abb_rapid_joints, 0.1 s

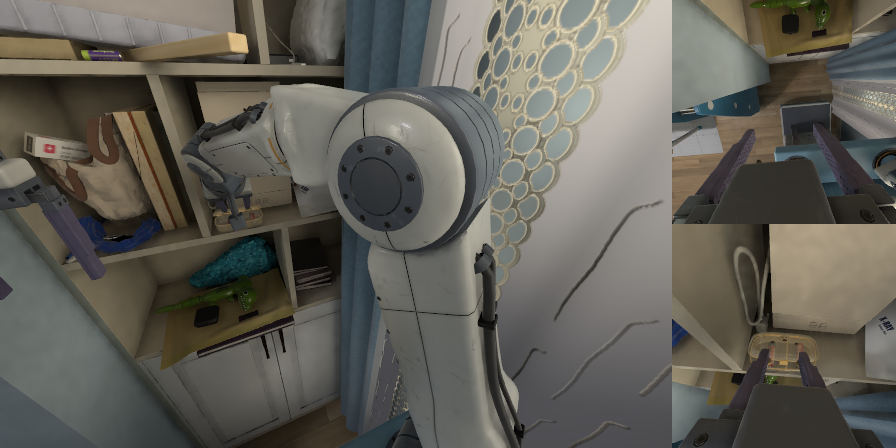R joints -28 11 93 -35 37 49, 803 -2 68, 73 0 -68, 0 -100 0, 40. L joints 5 -5 88 0 97 -5, 572 211 119, 0 0 -100, 0 -100 0, 80. Torso joints 760. Camera 244 -34 324, 79 -32 -52, -37 -93 0
T_ROB_R: MoveAbsJ [-27.9,11.4,93.4,-34.7,36.9,49.1], vmax, fine, tool0;
T_ROB_R: g_MoveTo 40.1;
T_ROB_L: MoveAbsJ [5.1,-4.7,87.5,0.0,97.2,-5.1], vmax, fine, tool0;
T_ROB_L: g_MoveTo 80.0;
Set_torso [759.8];

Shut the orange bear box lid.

T_ROB_R: MoveAbsJ [-28.2,10.9,95.5,-36.0,35.7,50.9], vmax, fine, tool0;
